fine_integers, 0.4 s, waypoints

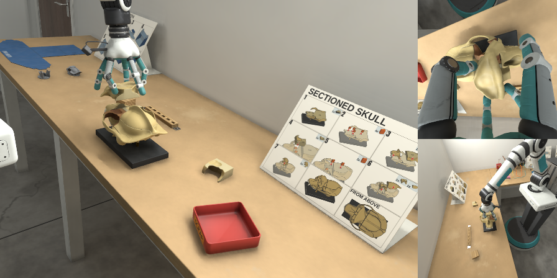R 568 104 1075, 0 -18 -98, 98 21 -4, 71, tips 0 -43 146, 90 -29 145, 26 35 146, -26 35 147, -95 -31 143. Base. Camera -46 -749 1461, 69 56 -46, 67 -74 11
56753,10426,107521,18946,23574,-2114,7083,0,-4293,14602,8960,-2900,14548,2610,3469,14643,-2637,3511,14667,-9459,-3051,14348,0,0,0

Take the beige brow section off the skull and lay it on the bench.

56179,17946,107600,21804,21349,-2183,5585,0,-3578,14433,8948,-2906,14554,1928,2961,14442,-1944,2823,14467,-9937,-3217,14004,3,2,0
